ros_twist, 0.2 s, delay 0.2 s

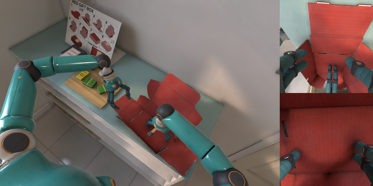R 497 -42 839, 5 0 -100, 13 99 1, 96, tips 0 -57 145, 12 57 146, -12 55 147. L 496 193 898, -8 -54 -84, 99 -14 0, 68, tips 0 43 146, 12 -42 147, -12 -42 147. Base. Camera 158 -110 1645, 49 29 -82, 59 -80 7

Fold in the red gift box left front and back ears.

right_twist: {linear: {x: 0.019, y: -0.043, z: 0.000}, angular: {x: 0.00, y: 0.00, z: 0.19}}
right_gripper: {position: 0.096}
right_thumb: {thumb_x: 0.000, thumb_y: 0.000, thumb_z: 0.000}
right_index: {index_x: 0.000, index_y: 0.000, index_z: 0.000}
right_middle: {middle_x: 0.000, middle_y: 0.000, middle_z: 0.000}
left_twist: {linear: {x: 0.000, y: 0.000, z: 0.000}, angular: {x: 0.00, y: 0.00, z: 0.00}}
left_gripper: {position: 0.068}
left_thumb: {thumb_x: 0.000, thumb_y: 0.000, thumb_z: 0.000}
left_index: {index_x: 0.000, index_y: 0.000, index_z: 0.000}
left_middle: {middle_x: 0.000, middle_y: 0.000, middle_z: 0.000}
cmd_vel: {linear: {x: 0.000, y: 0.000}, angular: {z: 0.00}}
